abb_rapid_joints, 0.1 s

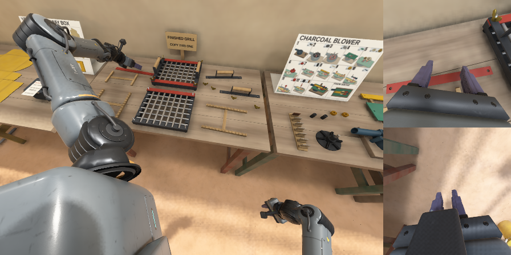R joints 58 10 -79 42 -68 -24 114, 554 -129 575, 0 -1 -100, 0 -100 1, 24. L joints 40 115 -105 65 9 23 -64, 132 954 867, 47 46 -75, 58 -81 -12, 65. Torso joints 293. Base. Head 68 60. Camera 185 62 1410, 19 46 -87, 93 -37 0
T_ROB_R: MoveAbsJ [58.2,10.2,-78.7,42.0,-68.5,-24.0,114.0], vmax, fine, tool0;
T_ROB_R: g_MoveTo 23.9;
T_ROB_L: MoveAbsJ [39.7,115.4,-104.8,65.2,8.8,22.6,-64.5], vmax, fine, tool0;
T_ROB_L: g_MoveTo 65.4;
Set_torso [293.3];
Set_base [0.0,0.0,0.0];
Set_head [68.0,60.1];

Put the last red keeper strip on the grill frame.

T_ROB_R: MoveAbsJ [58.2,10.2,-78.7,41.9,-68.4,-24.0,113.9], vmax, fine, tool0;
T_ROB_L: MoveAbsJ [35.4,114.3,-102.4,62.2,9.1,29.1,-68.7], vmax, fine, tool0;
T_ROB_L: g_MoveTo 62.4;
